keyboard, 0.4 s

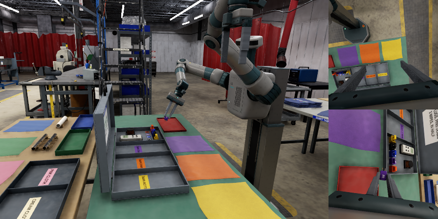R 31 426 1512, -43 82 -37, -88 -47 -3, 24. L 252 11 821, 0 100 0, 19 0 -98, 128. Base. Camera 537, 0 24 97, 100 -2 0

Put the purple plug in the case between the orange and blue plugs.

R> a10 r5 s15 i9 q10 j5 x4
